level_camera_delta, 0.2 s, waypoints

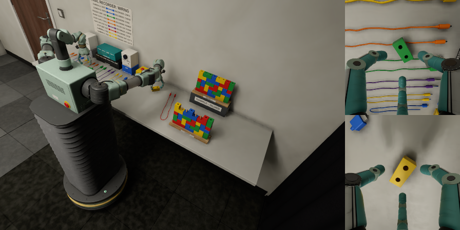R -47 1015 1429, -6 99 16, 39 17 -91, 79, tips 0 -47 147, 41 24 147, -41 24 147. L -707 969 1652, 0 100 5, 6 -5 100, 69, tips 0 42 147, 37 -21 147, -37 -21 147. Base. Camera 1069, 7 69 72, 100 -10 0

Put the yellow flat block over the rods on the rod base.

R501500498500500500501t500500500i500500500m499500500 L501500499500500500501t500500500i501499500m499499500 B500500500
